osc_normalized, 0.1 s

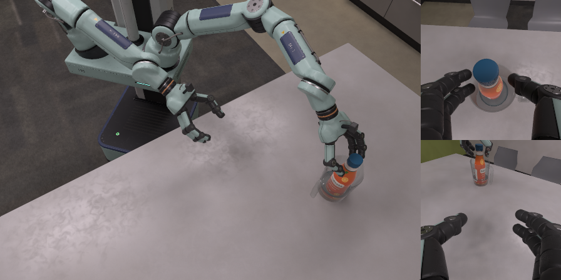R 453 513 197, 19 83 -53, 98 -22 1, 89, tips 0 -57 177, 15 56 178, -15 55 178. L 471 963 194, 30 59 -75, 87 -49 -3, 65, tips 0 44 177, 15 -45 178, -15 -42 178. Camera 1087 688 1085, -54 -15 -83, -27 96 0

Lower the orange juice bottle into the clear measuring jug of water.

[0.000, 0.000, 0.000, 0.000, 0.000, 0.000, -0.18, 0.000, 0.000, 0.000, 0.000, 0.000, 0.000, 0.000, 0.000, 0.000, -0.005, 0.000, 0.004, 0.000, 0.000, 0.000, 0.14, 0.000, 0.000, 0.000, 0.000, 0.000, 0.000, 0.000, 0.000, 0.000]
